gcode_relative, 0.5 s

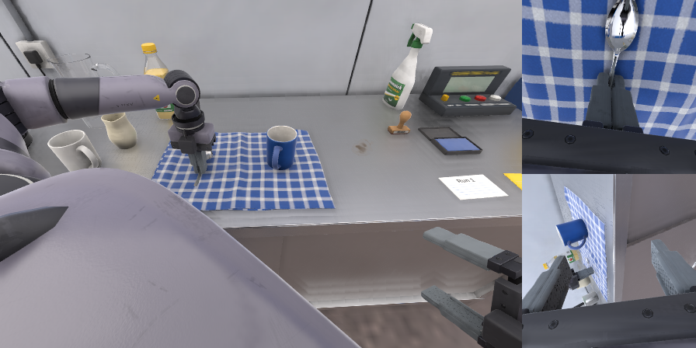R 397 -37 92, 40 78 -48, -21 -43 -88, 94. L 343 474 20, 0 0 -100, 59 -81 0, 5. Head 42 43. Camera 120 55 410, 54 49 -68, 67 -74 0

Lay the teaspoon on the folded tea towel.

T2 G91 G1 X-0.1 Y-0.1 Z19.2 A0.0 B0.0 C0.0 S30.3
